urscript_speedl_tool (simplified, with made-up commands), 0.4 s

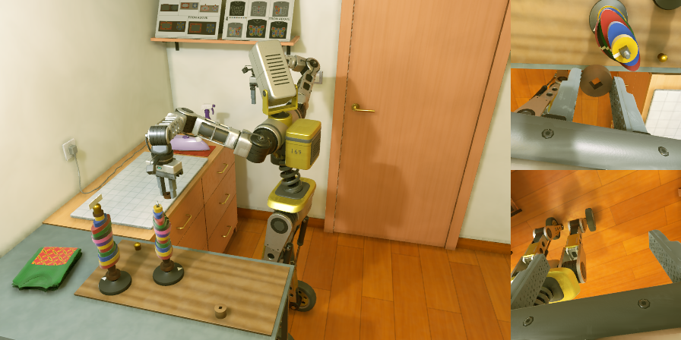R 5 638 1975, 0 100 0, 41 0 91, 110. L -305 694 1147, 1 100 0, -89 1 45, 33. Base. Camera 1894, -1 47 88, 100 2 0

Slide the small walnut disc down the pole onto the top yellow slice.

right: speedl(in_tool([0.000, 0.000, 0.000, 0.00, 0.00, 0.00]), a=5)
right: rq_move(0)
left: speedl(in_tool([0.019, 0.042, -0.012, 0.00, 0.00, 0.00]), a=5)
left: rq_move(255)
set_base([0.000, 0.000, 0.000])
